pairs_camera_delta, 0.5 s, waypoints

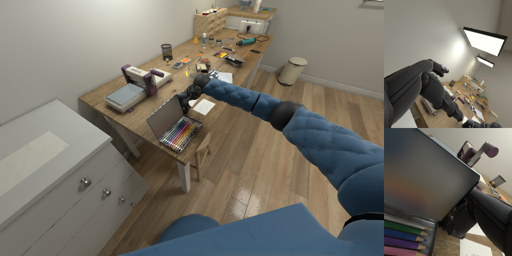R -51 -89 675, -2 66 76, -70 -55 45, 0, tips 18 35 107, 24 53 109, 6 44 73, -13 40 65. L -397 -106 228, 75 -32 58, 56 77 -30, 96, tips 17 13 122, 29 -106 124, 6 -107 125, -18 -107 121. Camera 465, 0 -63 -78

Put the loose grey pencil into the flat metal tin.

R: position x=+0 y=-3 z=-3 rotation rx=+0.0 ry=+0.1 rz=-0.1 grip=+1 thumb thumb_x=+0 thumb_y=+4 thumb_z=-2 index index_x=-1 index_y=-4 index_z=-2 middle middle_x=+0 middle_y=+0 middle_z=-5 ring ring_x=+0 ring_y=+0 ring_z=-3 | L: position x=+0 y=+0 z=+0 rotation rx=+0.0 ry=+0.0 rz=+0.1
